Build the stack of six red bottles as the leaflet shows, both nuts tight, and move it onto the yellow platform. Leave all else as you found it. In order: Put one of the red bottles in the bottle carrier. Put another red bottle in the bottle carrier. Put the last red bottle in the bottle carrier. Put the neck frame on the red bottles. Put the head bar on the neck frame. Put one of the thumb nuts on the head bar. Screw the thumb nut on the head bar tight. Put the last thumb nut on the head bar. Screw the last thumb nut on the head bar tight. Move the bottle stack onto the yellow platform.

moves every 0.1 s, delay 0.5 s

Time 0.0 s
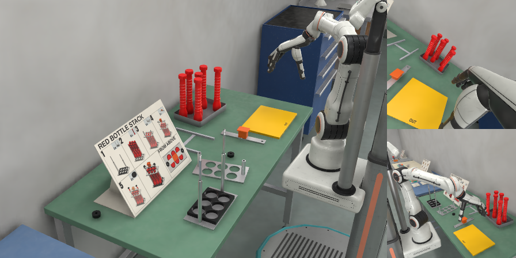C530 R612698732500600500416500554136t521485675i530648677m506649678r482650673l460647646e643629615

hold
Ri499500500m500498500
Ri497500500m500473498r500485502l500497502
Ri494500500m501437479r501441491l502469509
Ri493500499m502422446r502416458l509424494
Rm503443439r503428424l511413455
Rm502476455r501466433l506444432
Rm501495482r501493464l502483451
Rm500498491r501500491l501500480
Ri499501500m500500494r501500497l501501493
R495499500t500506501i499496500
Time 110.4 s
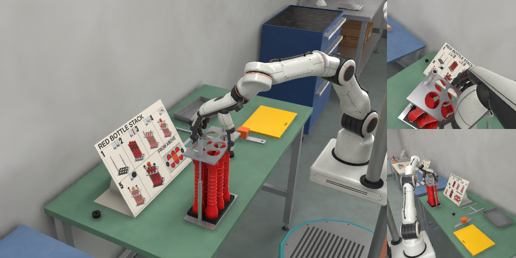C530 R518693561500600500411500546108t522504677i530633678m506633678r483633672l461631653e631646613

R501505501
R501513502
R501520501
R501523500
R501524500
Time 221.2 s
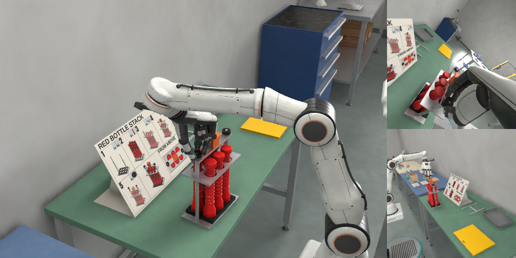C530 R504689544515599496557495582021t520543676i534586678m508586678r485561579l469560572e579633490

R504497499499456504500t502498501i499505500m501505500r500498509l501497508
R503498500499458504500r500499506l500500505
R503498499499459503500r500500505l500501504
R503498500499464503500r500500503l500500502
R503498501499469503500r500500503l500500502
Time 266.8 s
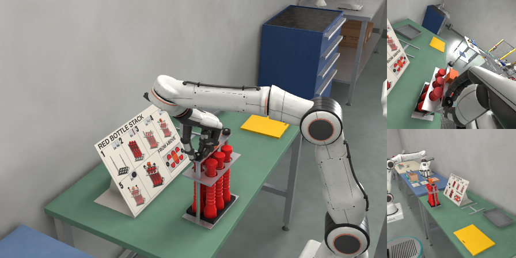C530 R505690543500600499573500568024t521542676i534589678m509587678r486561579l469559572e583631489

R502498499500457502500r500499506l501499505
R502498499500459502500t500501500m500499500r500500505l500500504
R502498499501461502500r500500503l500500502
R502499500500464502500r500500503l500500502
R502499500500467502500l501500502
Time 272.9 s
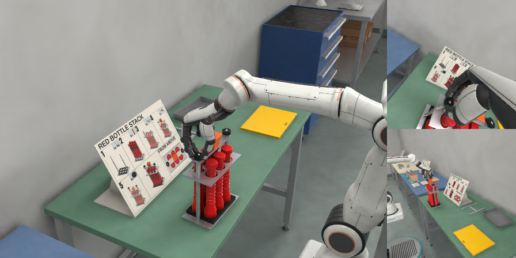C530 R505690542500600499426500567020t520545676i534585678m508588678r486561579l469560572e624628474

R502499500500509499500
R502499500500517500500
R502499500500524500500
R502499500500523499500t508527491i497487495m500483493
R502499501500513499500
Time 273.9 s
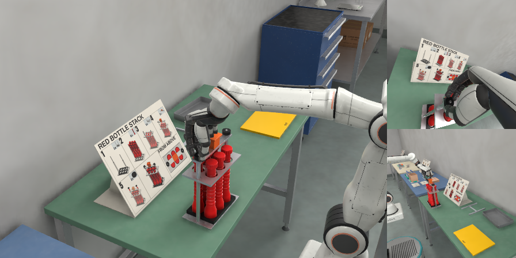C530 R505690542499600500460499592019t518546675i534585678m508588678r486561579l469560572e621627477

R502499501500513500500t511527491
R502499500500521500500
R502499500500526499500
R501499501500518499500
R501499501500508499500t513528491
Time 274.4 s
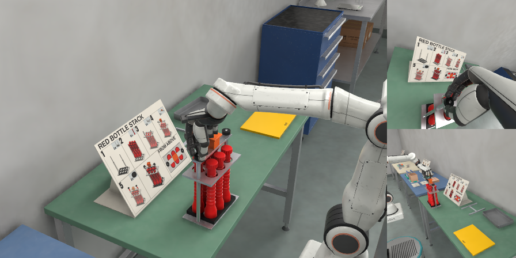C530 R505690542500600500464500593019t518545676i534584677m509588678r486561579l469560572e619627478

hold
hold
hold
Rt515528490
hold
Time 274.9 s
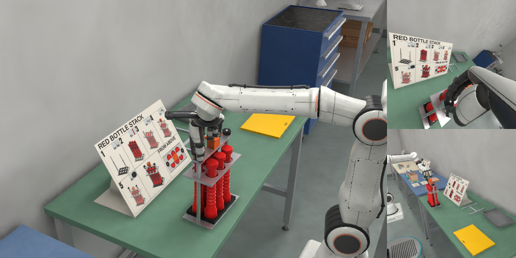C530 R505690542499600500495500600019t517545675i534584677m509588678r486561579l469560572e612627481

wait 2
R502498500500508500500
R502498500500515500500
R501499500500523500500
R501499500499526500500t515528490i496487495
R501499500499518499500
hold
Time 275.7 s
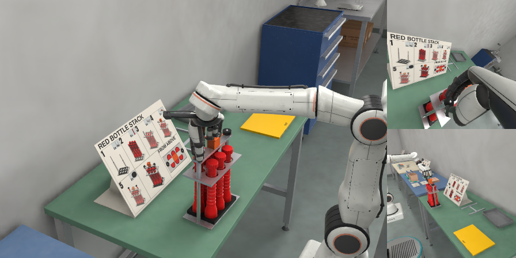C530 R505690542500600500497500600019t518545676i534584677m509588678r486561579l469560572e611627481

R502499500500502499500
Rt516528490m499482492
R502499500500503500500
R503499500500508500500
R503499500500514500500
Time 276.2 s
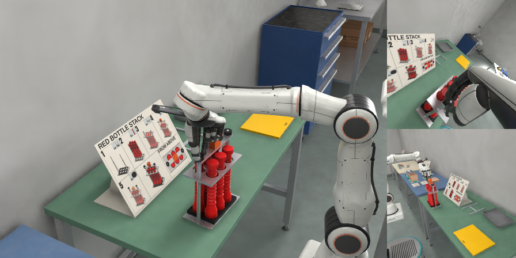C530 R505690542499600500530500595019t518545676i534584677m509589678r486561579l469560572e601627483

R502499500500519500500t517529490
R502499500499519499500
R501500500499513499500
hold
Rt503523492i498488496m500479491
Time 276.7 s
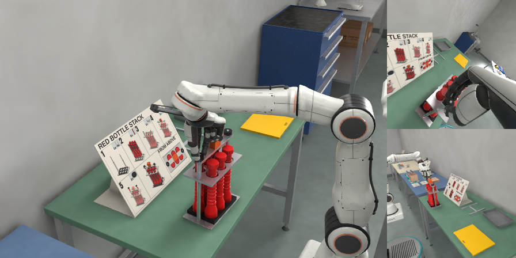C530 R505690542500600500533500594019t519545676i534584677m508589678r486561579l469560572e599627484

Rt489513495i499492498m500485495
R501498498500500500500i500492498
Rt488509497i500492498m499491497r499500500
Rt489507497m500493497
Rt489504499i499495498m500495498
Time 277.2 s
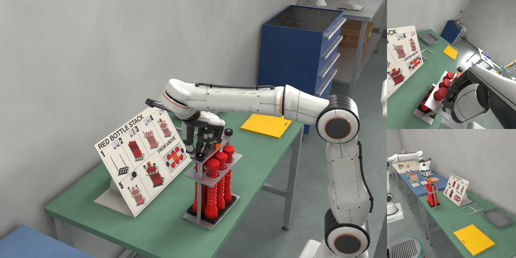C530 R505690543500600500555500583001t536560672i532578675m508586677r486561579l469560572e591629486

Rt488499501i499498499m500497499
Rt488495502i500500499m500499500
Rt488492503i501501500m501500500
Rt488490503i501501500m501501500
Rt488492503i500499500m500499500
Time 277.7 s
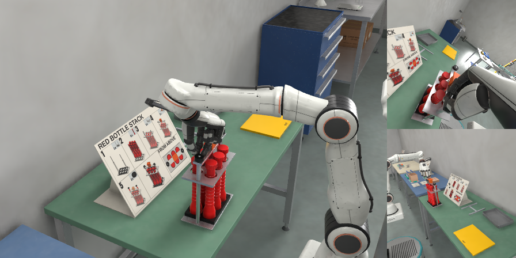C530 R505690543500600500556500583000t535565671i533576676m508578675r485561579l469560572e591629486

Rt492495502i500497500
Rt494499501i499496500m500497500
R502502497m500497499
Rt494498501
Rt494496502m500498500
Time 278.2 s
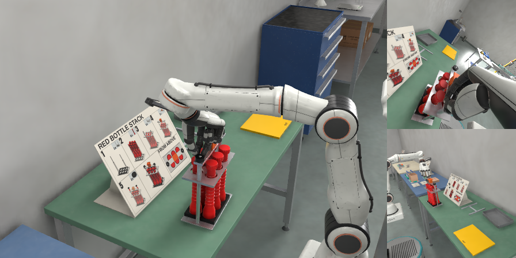C530 R505689543500600500556500583000t531562672i533579676m509579676r485561579l469560572e591629486

Rt494494502i500499499m500499500
Rt494492503i501500500r500499502l500499502
Rr500499504l501498503
Rt494491503m500500501r500498505l501498505
Rr500498505l501498505
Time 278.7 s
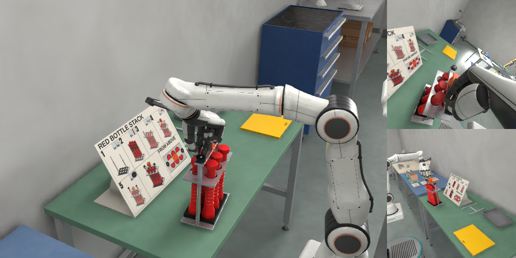C530 R505689543500600500556500583000t528561673i533578677m509579676r485561579l469560572e591629486

Rt494491503r500498505l500499504
Ri500504500m500504500r500499504l500499504
Rr500499504
Rl500499503
Rt493490503i500502501r501499506l500499504
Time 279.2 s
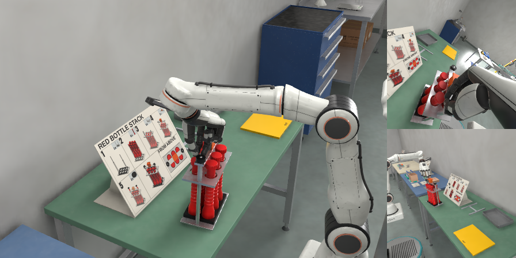C530 R505689543500600500556500583000t528560674i534578677m509578677r485560583l470558575e591629486

Rt492488503
Rt490486503r500500503
Rt490485504l500500501
Rt490484504
Rt490484503m500502501
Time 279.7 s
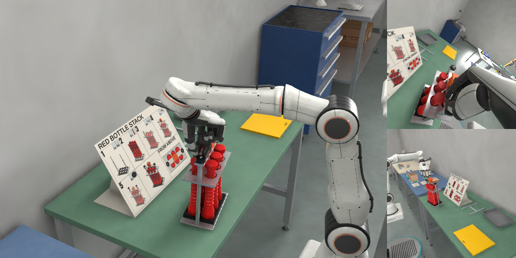C530 R505689543500600500556500583001t528559674i534582677m509582678r485557589l470556581e591629486

Rt490487502
hold
Rt495498500m500502501
Rt497502499
Ri500502500m501503501
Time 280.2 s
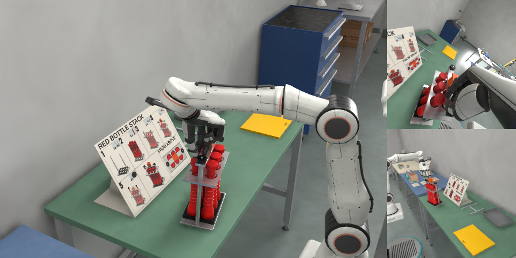C530 R505689543500600500556500583006t525555676i534583678m509581677r486557594l470555584e591629486

R502499500t499496498i500507500m501510500
R502498500t499489498i500513500m501517500
R502496501t500487498i500512500m500520500
R502494502t501492499m500517500
R502492503t503501500m500510501
R501490502t503505501i500502500m500507501
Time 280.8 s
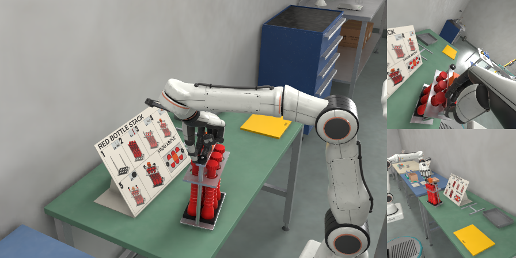C530 R505690542500600500556500583019t518542678i534583678m509583678r486557594l470555585e591629486

R501489502t503505501
R501490503m500506502
R502491503m500503502
R502493501i500499500m500497501
R502495500m500494500
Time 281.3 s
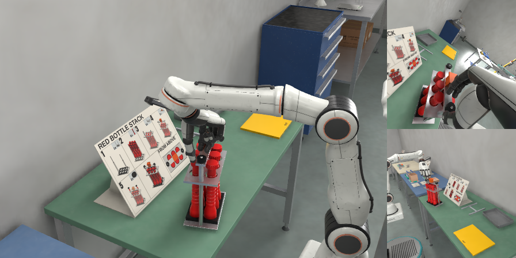C530 R505687542500600500556500583046t519530676i534597678m509598676r486557594l470555585e591629486

Rm500495499
Rm500497499
hold
hold
hold
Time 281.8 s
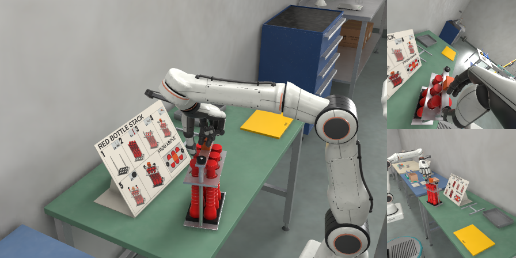C530 R506682542500600500556500583043t521535677i534598678m509603679r486557594l470555585e591629486

R500500500
hold
hold
hold
R501500499500495500500
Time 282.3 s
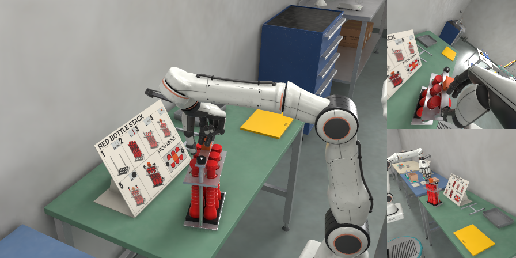C530 R506682542500600500556500583040t521535677i534597678m509598678r486557594l470555585e591629486

R501500498500489500500
R502499497500481501500
R503499497500473501500
R504499495500466501500
R504499495500462501500
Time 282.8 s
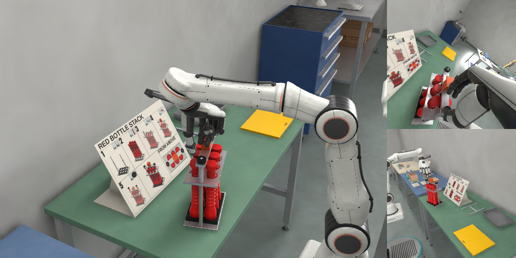C530 R505682542500600500555500584040t521535677i534597678m509598678r486557594l470555585e590629486

R504499495500461501500
R504500495500460502500
R503500495500460502500
R503499495500461502500
R503499496500464502500
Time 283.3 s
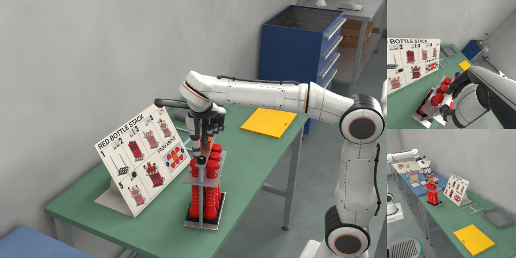C530 R506683540501600499510501599040t521535677i534597678m509598678r486557594l470555585e604627482

R503499497500467502500
R502499498500470502500
R502499500499471502500
R502499501499471502500
R501499501499472502500
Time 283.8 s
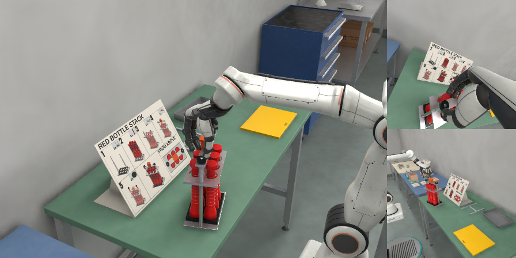C530 R507683537502600499439502579040t521535677i534597678m509598678r486557594l470555585e624628476

R500500501499472501500
R500500501499471501500
R501500501499473501500
R502500501499477500500
R501500501499485500500
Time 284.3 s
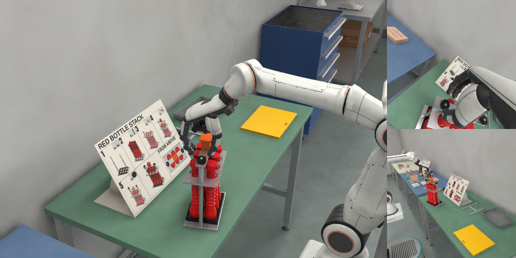C530 R507683537501600500406501534040t521535677i534597678m509598678r486557594l470555585e625628471

hold
hold
hold
R501505501
R502510501
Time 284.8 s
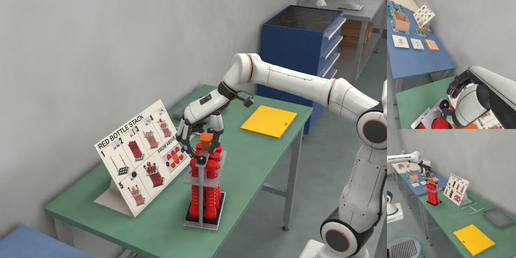C530 R507683537500600500401500486040t521535677i534597678m509598678r486557594l470555585e616627476

R502512501
R501511500
R501510501
R501508501
hold
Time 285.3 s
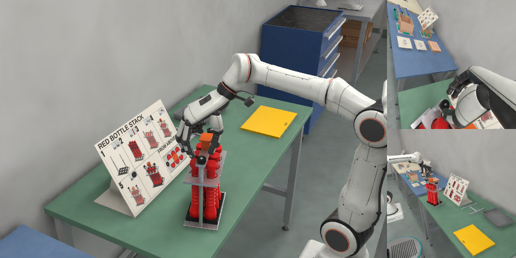C530 R507684537500600500401500484040t521535677i534597678m509598678r486557594l470555585e614627477

hold
hold
R500500499500502500500t500507500i500494500m500495500
R500500499501503500500t500512500i500488500m500489500
R501499499501503500500t500513500i500487500m500488500
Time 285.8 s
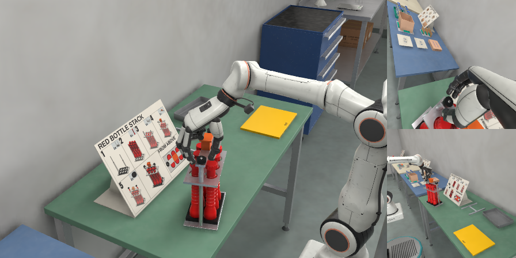C530 R508690538500600499401500484040t521535677i534597678m509598678r486557594l470555585e615627477

R501499500500504500500t500505500i500494500m500494500
R501499500500509500500t500503499m500499500
R501499500500514500500t501514495i499493497m500495497r500500498l500500498
R501499500500519500500t503525492i498488496m499490495r500500496l501500496
R501499500501520500500t505532488i497484494m499486493r500500496
R500498500501513501500t506525492i497488496m499490496r500500496l501501496
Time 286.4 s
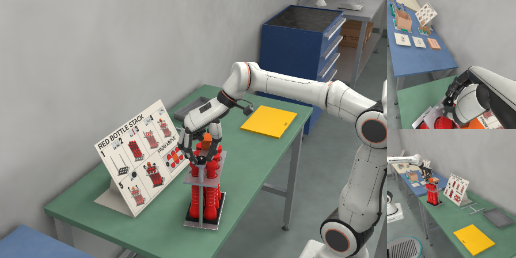C530 R507690537500600500401500488024t521543678i534588679m509589678r486557594l470555585e616627476

R500498501t509524493r500500496l501501496
Rt511527492i497487496m500488495r500501496
Rt511530490i497485495m500486494r500501496l500501497
R501498501500502500500t512531489i496484494r500501496l500500497
R501499501500508500500r500501496l500501497
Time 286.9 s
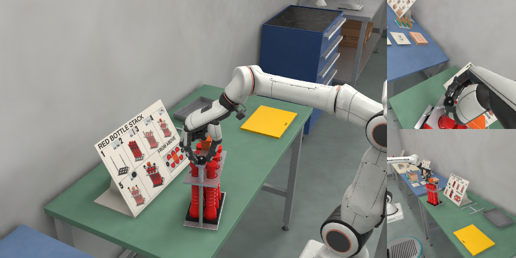C530 R508690537501600499401501515020t517545676i535586678m508588677r486557590l471555581e621628472

R501499501501513500500t512531489m499485494r500501496l500501497
R501499501501515500500
R501499502500514500500t515531489r500502498l499501498
R502499502500509499500
Rt518531489m499484493r499502499l499501499
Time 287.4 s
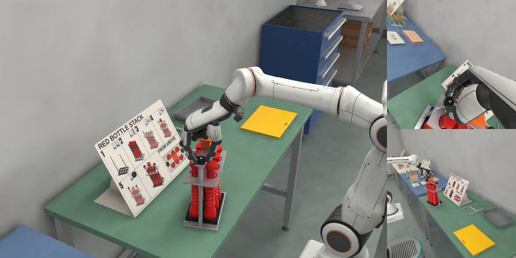C530 R507690537500600500402500519020t516546676i535586678m509588678r486558584l470557576e622628472

hold
Rt520531489
R502499501500503500500
R502499501500509500500
R502500501500514500500t521532489r500501499
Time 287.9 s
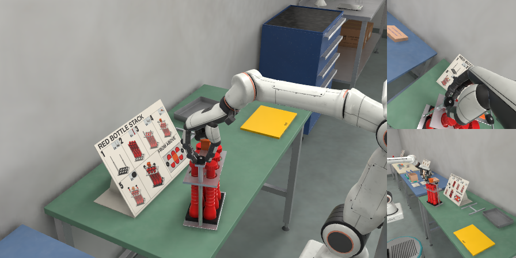C530 R507690537500600499408500539019t513546676i534585678m509588678r486559580l469558573e625629471

R502499501500516499500
R501499500500515499500t522532488i496484494
R501499500501510500500
Rt523532488i496482493
hold
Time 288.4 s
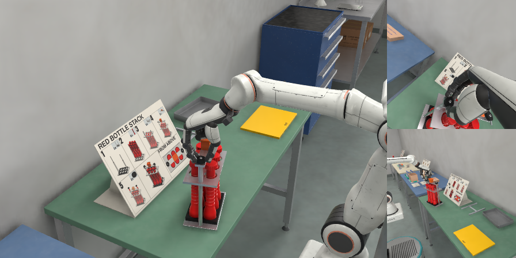C530 R507690537500600500411500546019t514546676i534585678m510589678r485561580l468559572e626629471

R500499500
R500499499499503499500
R500499499499508499500i495481493
R500499499500514500500
R501499499500517500500
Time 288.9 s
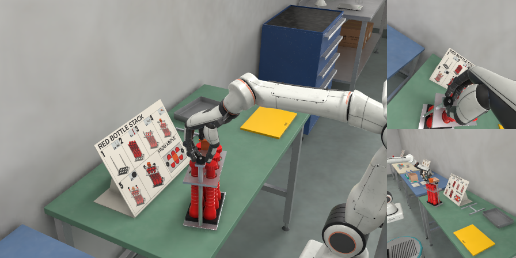C530 R508690537499600501419499559018t514547676i535587678m509587677r485561579l468559572e628629471

R501499500500516499500t517531488
R501499501500509499500
R501499502501504500500
hold
R502499501
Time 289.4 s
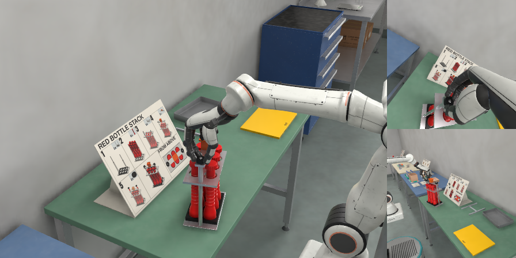C530 R508690537500600500427500569019t523546676i535586678m509587677r485561579l468559572e628629472

R503499501500503499500
R503499501499508499500
R502500501499514500500
R502500502500517500500
R502500502500515499500m499482492
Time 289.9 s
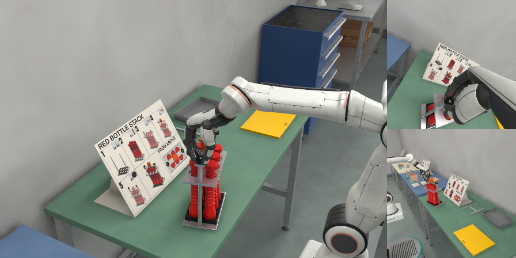C530 R507690537500600501435499576019t523546676i535585678m509588678r485561579l468559572e628629473

R502500502500510499500t505528490i496486495
Rt489523491i498492497m500487495
Rt487515494i499494498
Rt487514495i499492498m500492497
Rt489512496i499492498m500494498
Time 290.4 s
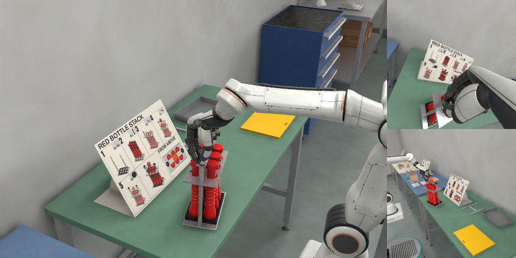C530 R507690537499600500447500585015t530548676i534582677m509588677r485561579l468559572e626628475

Rt489510497
Rt488507498i499493498m500495499
Rt487502500i500495499m500497500
Rt487498501i500497500m500499500
Rt487496501i501499500m500500501
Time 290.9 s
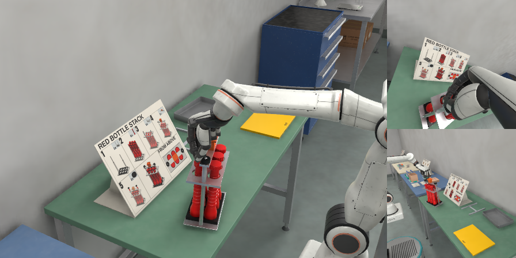C530 R507690538500600500455500589000t536563672i532578676m509579675r485561579l468559572e625628476

Rt491496502i500498500
Rt494489503i501504501m500504502r500497508l502498507
Rt494488503r500496514l502496512
Rt494487503
Rt494489502i500502500r500499506
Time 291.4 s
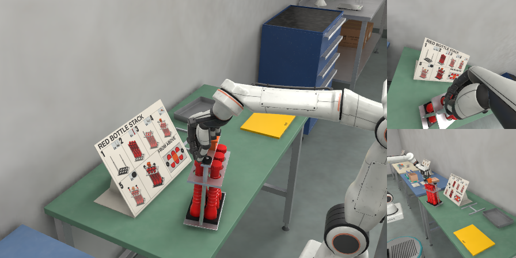C530 R507690537500600500455500589000t529561674i533578677m509579676r485561579l468559572e625628476

Rt495490502r500500502l500500502
hold
hold
hold
Rt498493501
